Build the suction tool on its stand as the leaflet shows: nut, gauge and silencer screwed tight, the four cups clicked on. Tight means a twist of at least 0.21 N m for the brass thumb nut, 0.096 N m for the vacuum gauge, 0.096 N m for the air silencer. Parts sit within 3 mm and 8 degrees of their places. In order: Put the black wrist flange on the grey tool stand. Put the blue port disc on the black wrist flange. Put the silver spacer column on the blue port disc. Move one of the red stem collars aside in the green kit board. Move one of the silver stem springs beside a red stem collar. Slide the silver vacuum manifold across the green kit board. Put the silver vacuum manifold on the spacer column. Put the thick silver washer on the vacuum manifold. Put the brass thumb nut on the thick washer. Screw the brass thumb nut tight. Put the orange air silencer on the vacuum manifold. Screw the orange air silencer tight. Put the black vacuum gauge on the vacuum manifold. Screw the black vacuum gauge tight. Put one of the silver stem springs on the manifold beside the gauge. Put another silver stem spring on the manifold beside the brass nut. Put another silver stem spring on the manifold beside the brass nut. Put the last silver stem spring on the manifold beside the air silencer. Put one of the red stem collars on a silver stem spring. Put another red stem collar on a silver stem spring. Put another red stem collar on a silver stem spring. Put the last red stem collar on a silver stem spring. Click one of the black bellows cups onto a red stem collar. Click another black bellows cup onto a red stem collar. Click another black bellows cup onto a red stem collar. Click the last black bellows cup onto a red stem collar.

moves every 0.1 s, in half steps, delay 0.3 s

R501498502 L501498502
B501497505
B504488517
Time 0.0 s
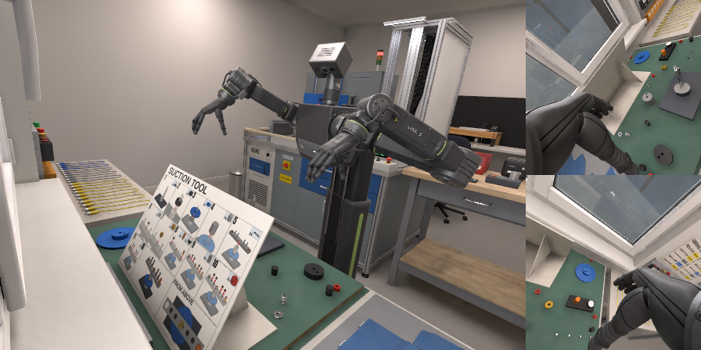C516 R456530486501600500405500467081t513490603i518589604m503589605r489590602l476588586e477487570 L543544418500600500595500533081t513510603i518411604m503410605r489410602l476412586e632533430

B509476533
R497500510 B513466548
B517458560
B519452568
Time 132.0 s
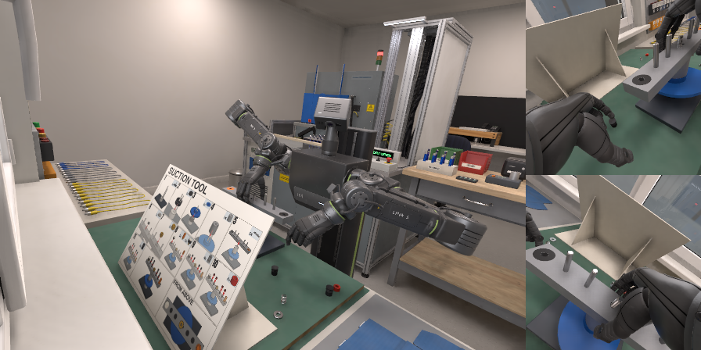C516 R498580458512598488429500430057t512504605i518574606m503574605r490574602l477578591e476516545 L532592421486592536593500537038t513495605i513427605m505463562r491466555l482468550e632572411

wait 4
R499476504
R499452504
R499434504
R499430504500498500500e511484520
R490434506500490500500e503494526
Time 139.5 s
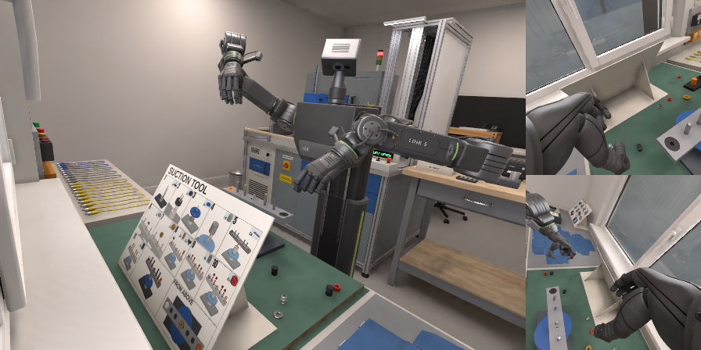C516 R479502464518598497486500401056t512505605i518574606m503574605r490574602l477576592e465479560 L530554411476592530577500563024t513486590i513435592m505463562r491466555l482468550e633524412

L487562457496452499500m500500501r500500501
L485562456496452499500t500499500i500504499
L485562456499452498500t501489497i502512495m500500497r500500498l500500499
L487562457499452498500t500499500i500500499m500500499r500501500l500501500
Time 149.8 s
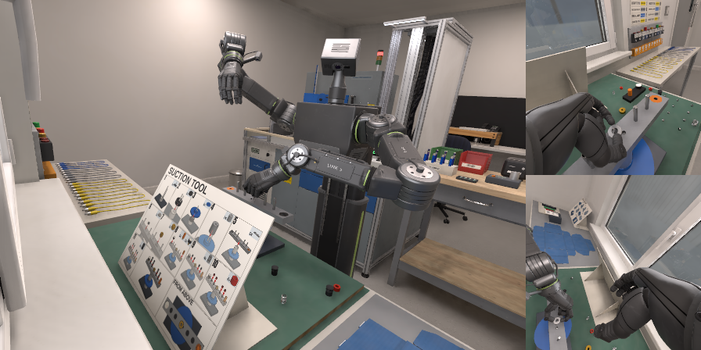C516 R479502464518598497486500401056t512505605i518574606m503574605r490574602l477576592e465479560 L498573458482585549594501533009t514477591i515448592m505463557r491465550l482466546e595543409

L503500505
L501502504
hold
hold
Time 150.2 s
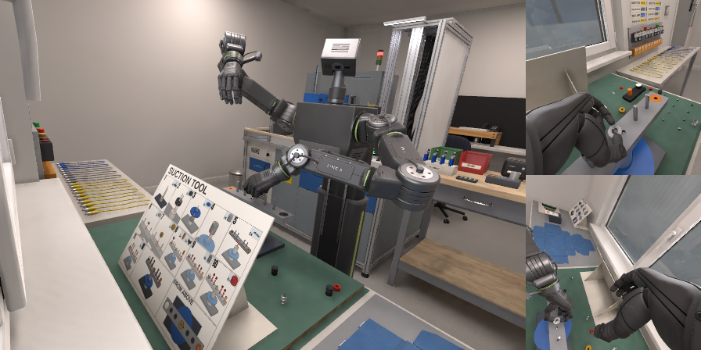C516 R479502464518598497486500401056t512505605i518574606m503574605r490574602l477576592e465479560 L498573458482585549594501533009t514477591i515448592m505463557r491465550l482466546e595543409

L500500500
L501500498
L502502499
hold
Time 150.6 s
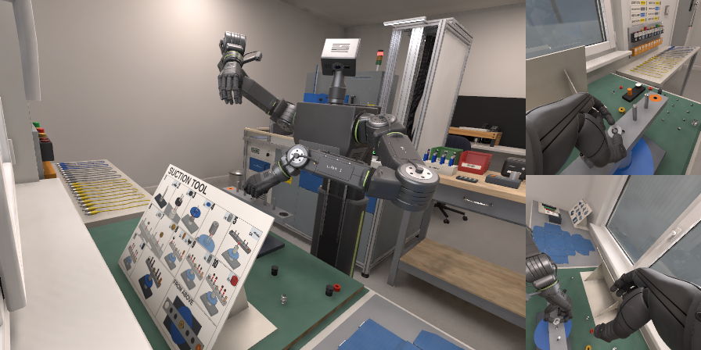C516 R479502464518598497486500401056t512505605i518574606m503574605r490574602l477576592e465479560 L498574459482585549594501533009t514477591i515448592m505463557r491465550l482466546e595544410

L506502502
L505502504
L503502503
L501504502
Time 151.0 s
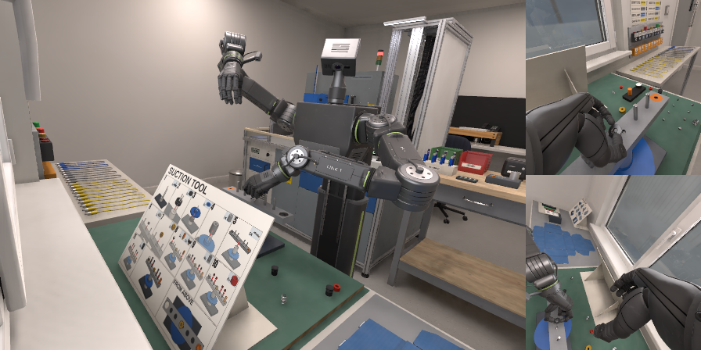C516 R479502464518598497486500401056t512505605i518574606m503574605r490574602l477576592e465479560 L498574458482585549594501533009t514477591i515448592m505463557r491465550l482466546e595544410

hold
hold
Lt500497498
Li501505499
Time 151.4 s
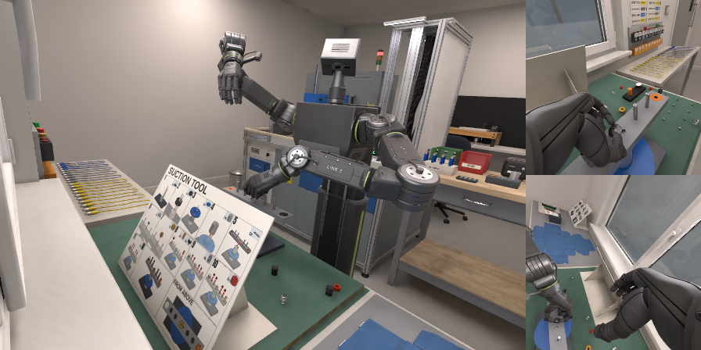C516 R479502464518598497486500401056t512505605i518574606m503574605r490574602l477576592e465479560 L498574458482585549594501533009t514476591i515447591m505463557r491465550l482466546e595544410

Lt500496498m500500499
Lr500500499
L503500503495500496500
L503500503485500494500
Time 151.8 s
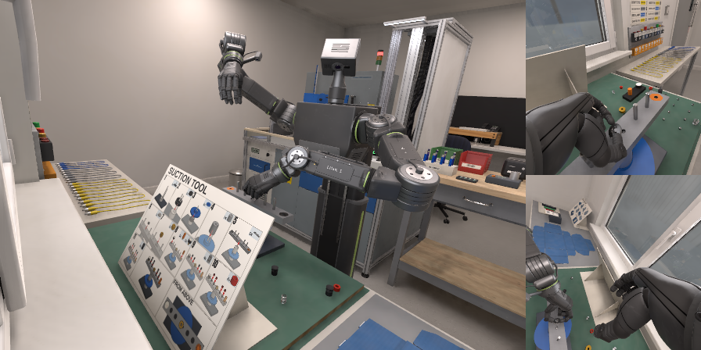C516 R479502464518598497486500401056t512505605i518574606m503574605r490574602l477576592e465479560 L498574458482585549594501533009t515476591i515447592m505463557r491465550l482466546e595544410

L503498505477500492500
L503498505472500490500t500498499
L503498505470500490500
L503498505470500490500t500497499i501506497
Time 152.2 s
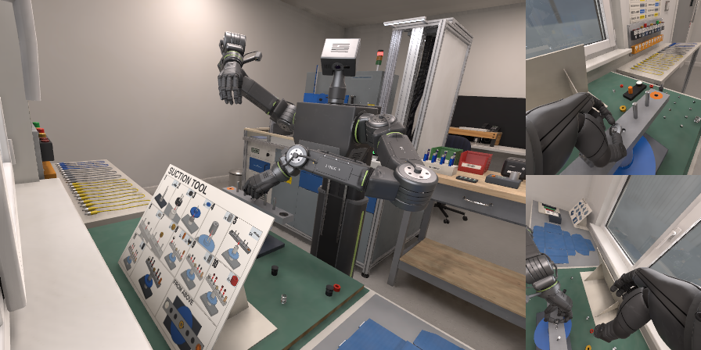C516 R479502464518598497486500401056t512505605i518574606m503574605r490574602l477576592e465479560 L498575458484588545594500533008t515476590i515447593m505463556r492465550l482466545e594544410

L503498505474500491500
L503498505483500495500
hold
L504500501
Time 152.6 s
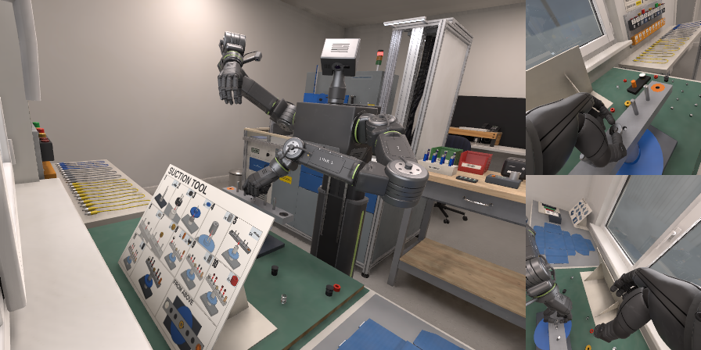C516 R479502464518598497486500401056t512505605i518574606m503574605r490574602l477576592e465479560 L498575458489595530594500533008t515476590i515447593m505463556r492465550l482466545e588542410

hold
L504502501
hold
L503502503
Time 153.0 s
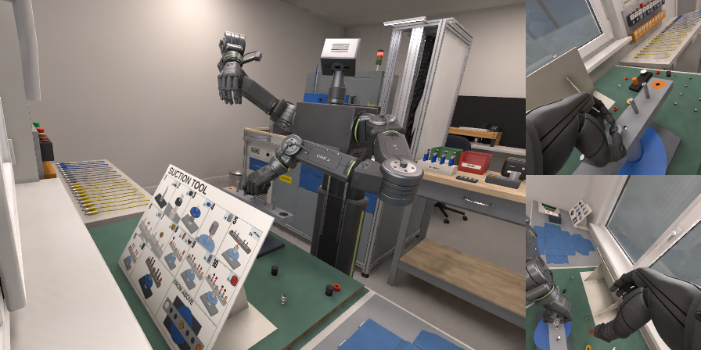C516 R479502464518598497486500401056t512505605i518574606m503574605r490574602l477576592e465479560 L498575458490596525594501533008t515476590i515447593m505463556r492465550l482466545e586541410

L503502503
L503502503
hold
hold
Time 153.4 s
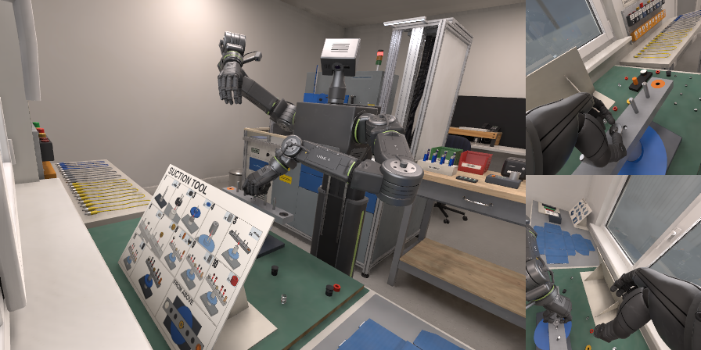C516 R479502464518598497486500401056t512505605i518574606m503574605r490574602l477576592e465479560 L498575458490596525594501533008t515476590i515447592m505463556r492465550l482466545e586541410

hold
L504510501
L504518501
L504520501
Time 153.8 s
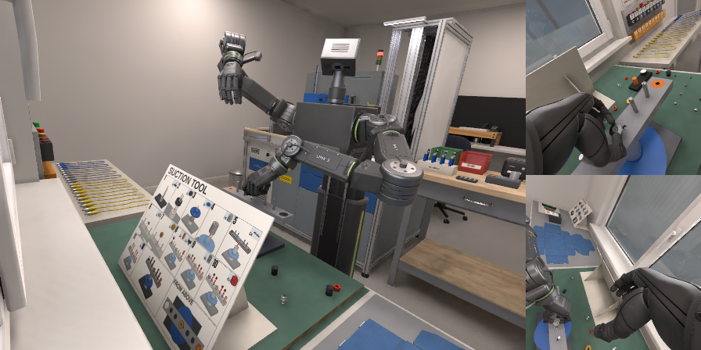C516 R479502464518598497486500401056t512505605i518574606m503574605r490574602l477576592e465479560 L498575458491596525594501533008t515476590i515447592m505463556r492465550l482466545e586541410

L504516501
hold
hold
hold
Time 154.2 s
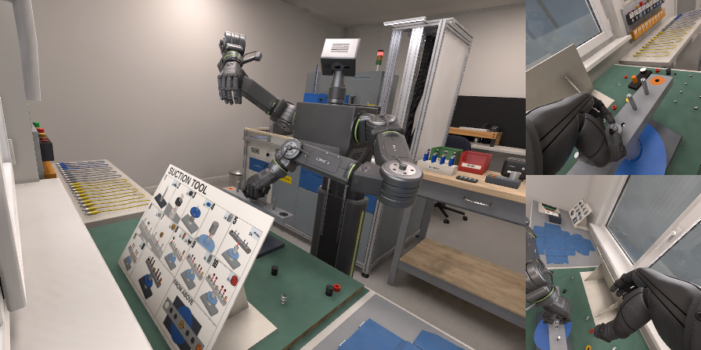C516 R479502464518598497486500401056t512505605i518574606m503574605r490574602l477576592e465479560 L498578458491596525594501533008t515476590i515447592m505463556r492465550l482466545e586543411

hold
Lt500499500i500503499
Lt499500500i500501500
Lt500501500i500499500
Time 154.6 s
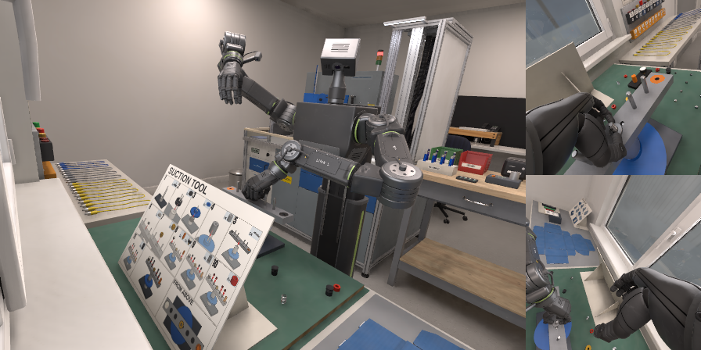C516 R479502464518598497486500401056t512505605i518574606m503574605r490574602l477576592e465479560 L498579458491596525594501533008t515476590i515447592m505463556r492465550l482466545e586543411

Lt500502500i500498500
Lt500503500i500497500
Lt500504500i500497500
Lt499504500i499495499m500500502r500500502l500500501
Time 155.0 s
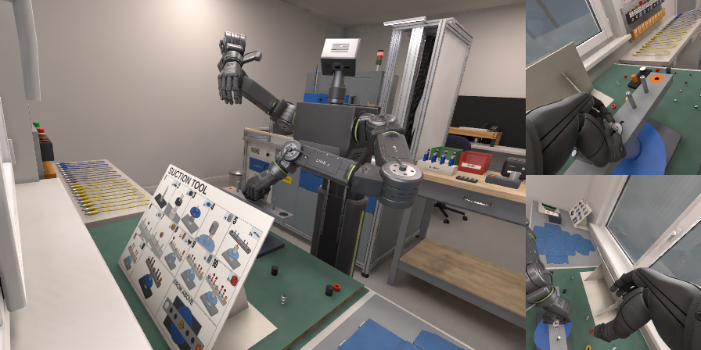C516 R479502464518598497486500401056t512505605i518574606m503574605r490574602l477576592e465479560 L498579458491596525594501533009t514476590i515446593m505463556r492465550l482466545e586543411

Lm500500504l500501503
Lt500501500m500500505
Lr500500502
Lm500500502l500500501
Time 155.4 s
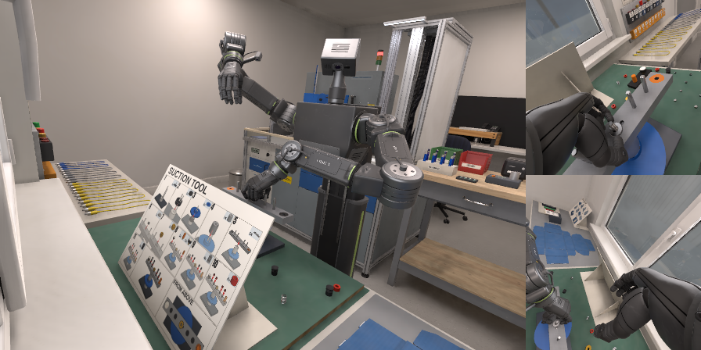C516 R479502464518598497486500401056t512505605i518574606m503574605r490574602l477576592e465479560 L499579458491596525594501533015t514480590i515443592m505463557r492465550l482466546e586543411

Lm500500501r500500502l500500501
Ll500500501
Lr500500502
Ll501500501
Lr500501501
hold
Rt500498500i499502500m500495499r500499500
Rt500494500i498508500m501481492r500486497l501494501
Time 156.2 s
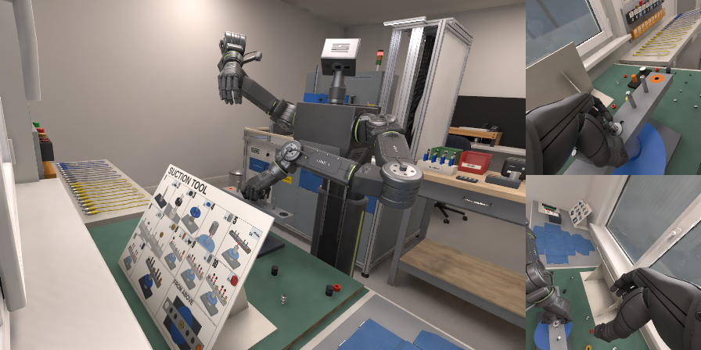C516 R479502464518598497486500401056t512505605i518574606m503574605r490574602l477576592e465479560 L498579458491596525594501533017t514481590i514440592m505463562r492466555l482467550e586543411

Rt500488499i496512499m501469477r501466482l504472498
Rt500487499i496513498m502469466r502462462l506458480
Rt500490498m502482467r501476459l504466463
Rt500495499r501492475l502485462
Rl499500479
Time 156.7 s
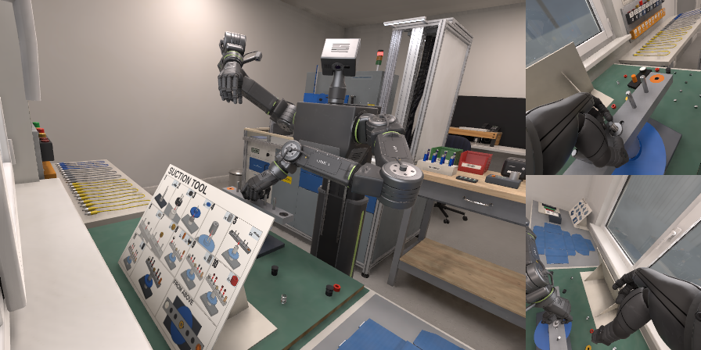C516 R479502464518598497486500401056t512497604i515583605m503548590r490549592l479557592e465479560 L498579458491596525594501533017t514481590i514440592m505463562r492466555l482467550e586543411

Rm500500497r500500498
R500506500499498502500t500504501i499497501r500500496l500500497 L502496501
R490540499501494502500t500510501i499492501 L502476501
R480580499501488504500t500511501i499489501 L505454497500502500500
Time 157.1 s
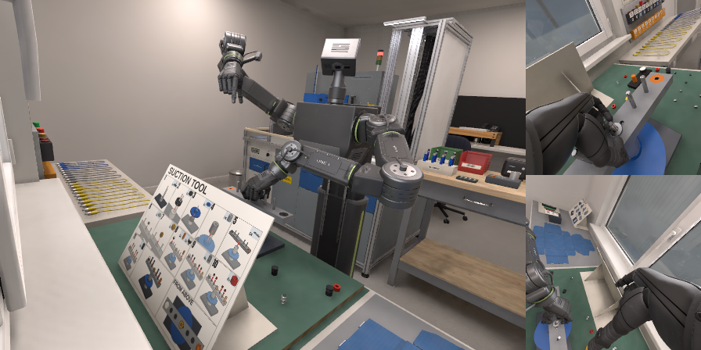C516 R479502464518598497486500401061t512490603i513589604m505537564r491534559l482533553e465479560 L498579458491596525594501533017t514481590i514440592m505463562r492466555l482467550e586543411

R468614497500484506500t500513500i500489500 L522436481500508500500
R463630498498480508500t500511500i500488500e472562505 L540430459500516500500e554444476
R464634496498480508500t500505500i500498500e475562501 L566438435496526499500
R466634495498480508500t501512500i501487500m500499499r500500499l501500499e476564496 L587450418492534498500
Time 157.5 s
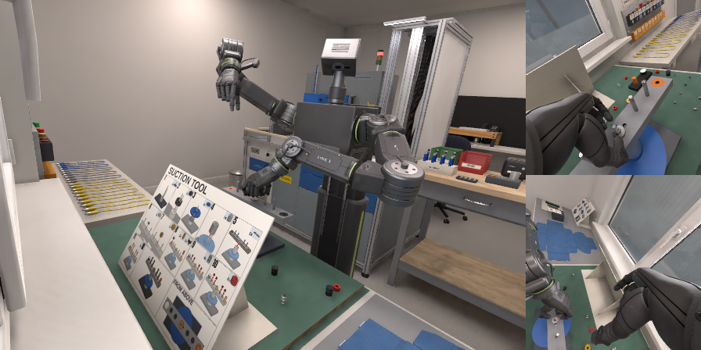C516 R478507464517599498488500401048t512498605i512581605m505537563r491534556l482533550e463481560 L499576458490596525595501533017t514481590i514440592m505463562r492466555l482467550e586542410

R468636495500480508500t500502500i500497500r500501500l501500500e477566492 L598466407488540497500
R468640495500480508500t500503500i500495500r500501500e480566490 L602482402488544499500
R465642499500480508500t500506499i500492499e483566487 L597504398494546498500
R461642498498480508500t501521496i502478496m500500498r500500498l500500498e485570486 L589524396501546498500
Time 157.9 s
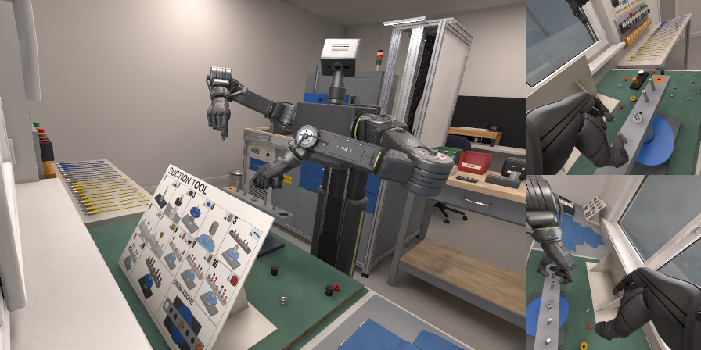C516 R471531462513599499501499400029t513511605i513568605m505537562r491534555l482532550e459491561 L509565447495597523598501518017t514481590i514440592m505463562r492466555l482467550e598533406

R459640499498480508500t500502500i500497500m500500501r500499500l500501500e488570484 L580542398509544498500
R461638500498480508500t500494501i500508501 L572550406513540499500
R463636500500482508500r500500501l500500501 L549538435513528499500
R463634498500482508500 L528522466506516500500
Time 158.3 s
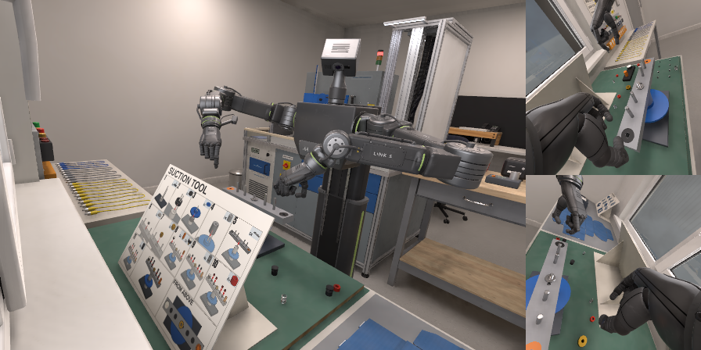C516 R464555462508600500513499401010t513523603i514554603m505536561r492534555l482533549e456502559 L525566431501598521600500493017t514481590i514440592m505463562r492466555l482467550e619527407

R465634499500482508500
R465630501498482508500e504576470
R473612501498484508500
R479590500498488506500
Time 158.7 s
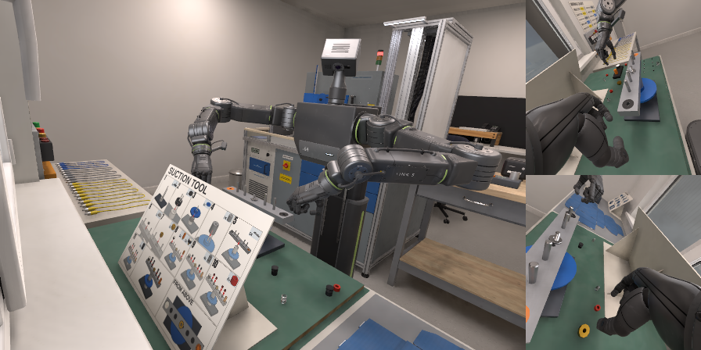C516 R459574461505600501522500403025t513513605i513566605m505536563r492534555l482533550e455514556 L532572420505596526598501478017t514481590i514440592m505463562r492466555l482467550e626528409

R488564499 L502498501
R494544500
R498526501
hold
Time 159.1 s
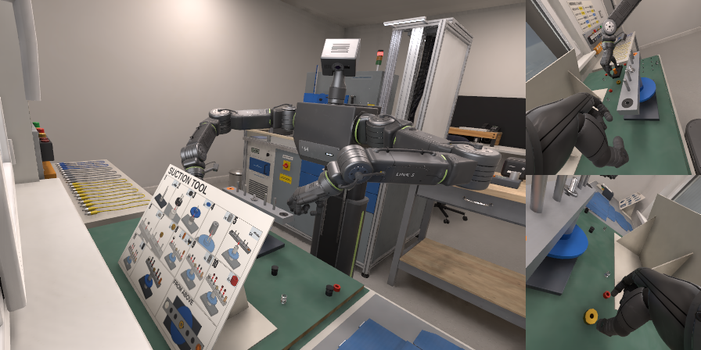C516 R453595461501600501532500405026t513512605i513566605m505536563r492534555l482533550e455526551 L533572420505596526597501477017t514481590i514440592m505463562r492466555l482467550e626528410

R499502502499500502500
hold
hold
hold
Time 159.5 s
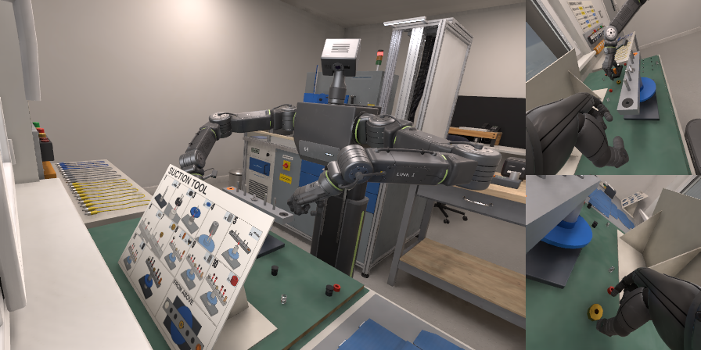C516 R453600460501600501533500406026t513512605i513566605m505536563r492534555l482533550e456530550 L533572420505596526597501477017t514481590i514440592m505463562r492466555l482467550e626528410

hold
R503516503500496500500
R505532504498490499500
R505546504498488499500
R505548504500488500500
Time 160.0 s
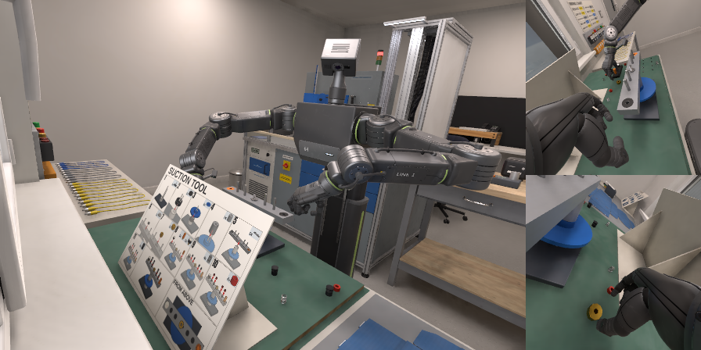C516 R452600460500600501533501406026t513512605i513566605m505536563r492534555l482533550e456530550 L533572420505596526597501477017t514481590i514440592m505463562r492466555l482467550e626528410

R503538503500492500500
R503526503
R501518504
R501512502
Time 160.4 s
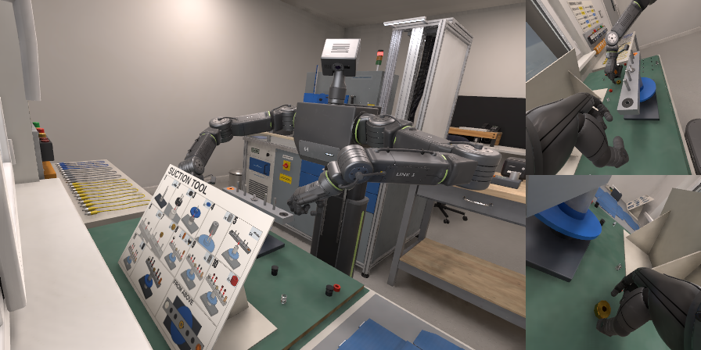C516 R453606461500600500538500408026t513512605i513566605m505536563r492534555l482533550e457535549 L533572420505596526597501477017t514481590i514440592m505463562r492466555l482467550e626528410

R501508502
hold
hold
hold
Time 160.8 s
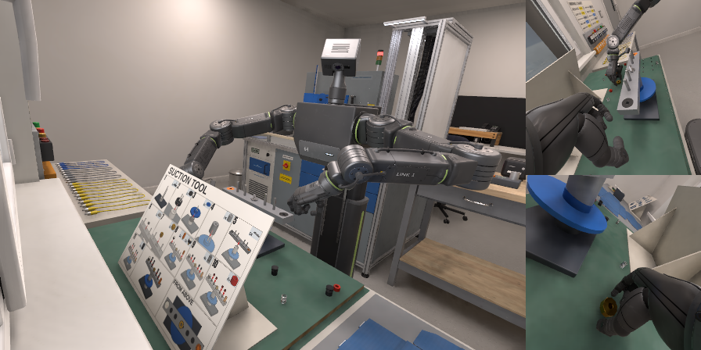C516 R453610461501600500540500408026t513512605i513566605m505536563r492534555l482533550e458537548 L533572420505596526597501477017t514481590i514440592m505463562r492466555l482467550e626528410

Rt500504500i500497500
Rt500510500i500492500
Rt500513500i500488500
Rt500506500i500493500
Rt500505499i500495499m500500499r500500499l500500499
Rt501509497i501491497m500500497r500500498l500500498
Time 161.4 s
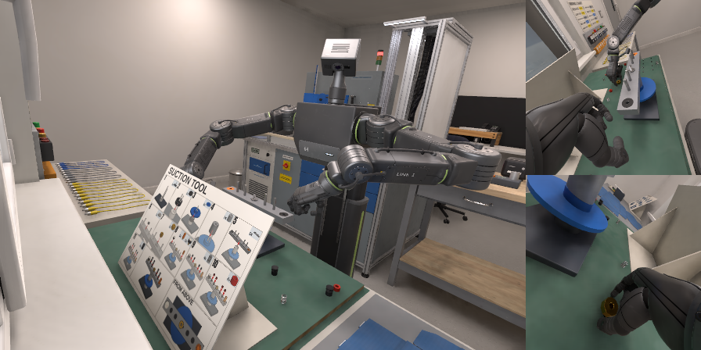C516 R453611461500600500540500408021t513516605i513563605m505536563r492534555l482533550e458538548 L533572420505596526597501477017t514481590i514440592m505463562r492466555l482467550e626528410

Rt501513496i502488497r500500497l501500498
Rm500500497l501500498
Rt501513497i502488497m500500497r500500498l501501498
Rr500500498
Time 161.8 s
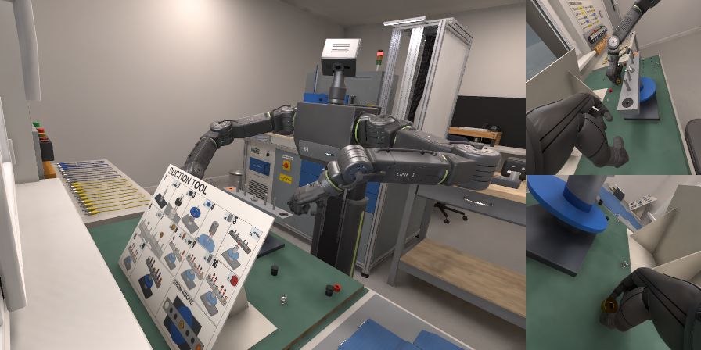C516 R453611461500600500540500408012t513522605i513557605m505536562r492534555l482533549e458538548 L533572420505596526597501477017t514481590i514440592m505463562r492466555l482467550e626528410

Rm500500497r500500498l500500498
R501490502i501487496r500500498l500500498e499490498
R501482502
R501472502m500500498r500500498l500500498
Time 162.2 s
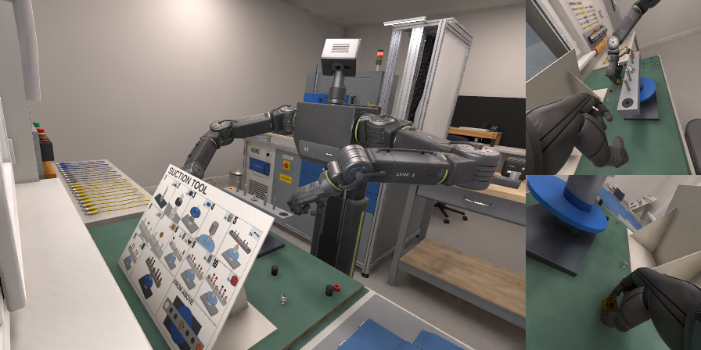C516 R453611461500600500540500408011t513523604i514557605m505536558r492534552l483533547e458538548 L533572420505596526597501477017t514481590i514440592m505463562r492466555l482467550e626528410

R503466503
R501462502
R501464504m500501498r500501499l500501499
R501474502
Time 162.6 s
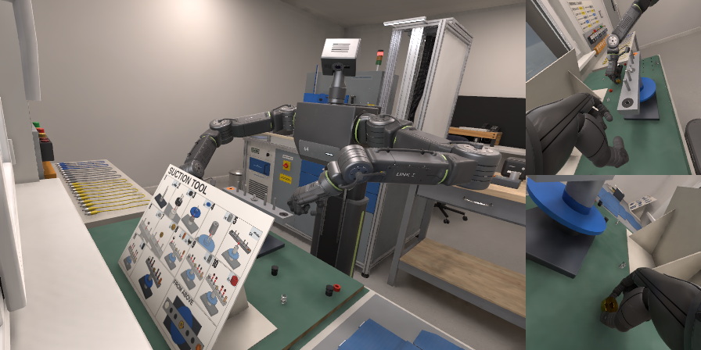C516 R453609461500600500540500408011t513523604i514557605m505536556r492534550l482534545e458536548 L533572420505596526597501477017t514481590i514440592m505463562r492466555l482467550e626528410

R501484502
hold
Ri501488497r500501499l500501499
hold
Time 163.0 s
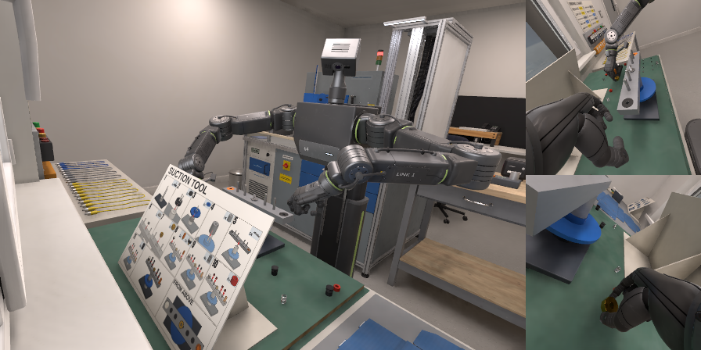C516 R453604461500600500540500408012t513523604i514557605m505537554r492534548l482534543e457533549 L533572420505596526597501477017t514481590i514440592m505463562r492466555l482467550e626528410

hold
R524462503500486500500
R547426503499470502500e494466500
R568394500499458502500e492450498
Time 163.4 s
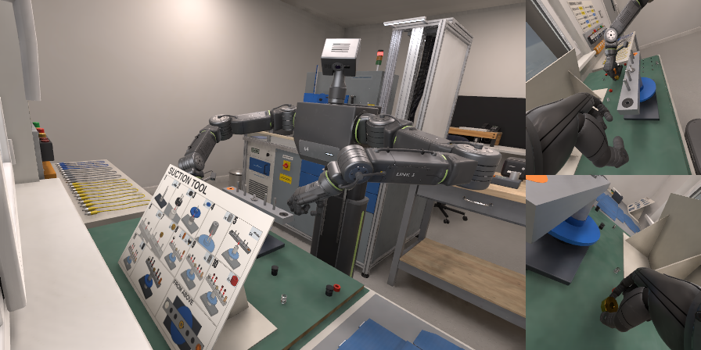C516 R453603461500600500540500408012t513523604i513557605m505537553r492535547l482535543e457532550 L533572420505596526597501477017t514481590i514440592m505463562r492466555l482467550e626528410

R577386500500452500500e494446490
R582386496502452499500
R585392492505450497500
R592404484507450496500
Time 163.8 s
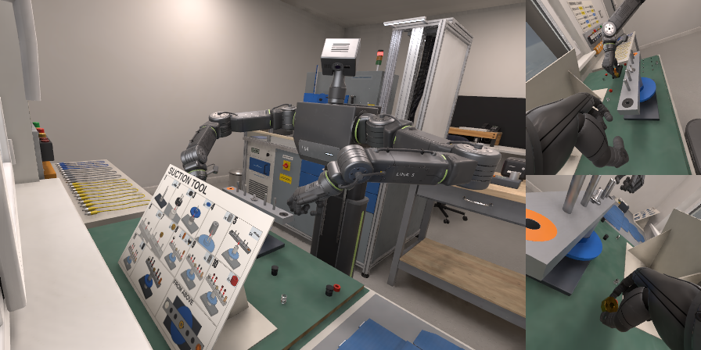C516 R459594461500600500551500414012t513523604i513557605m505537553r492535547l482535542e456528550 L533572420505596526597501477017t514481590i514440592m505463562r492466555l482467550e626528410

R597418479507450496500
R605432481505450495500
R608446490501452498500e515480446
R605462502496456499500e514486458
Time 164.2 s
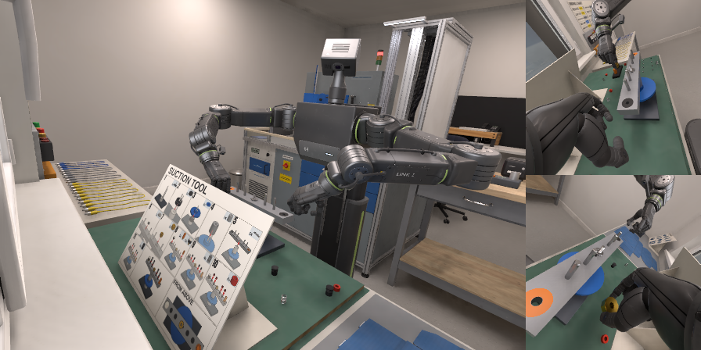C516 R471578460500600501570501428012t513523604i513557605m505537553r492535547l482535542e456520546 L533572420505596526597501477017t514481590i514440592m505463562r492466555l482467550e626528410

R595476510494460500500e509488474
R568496510494472498500
R537510508496484499500 L499498504
hold
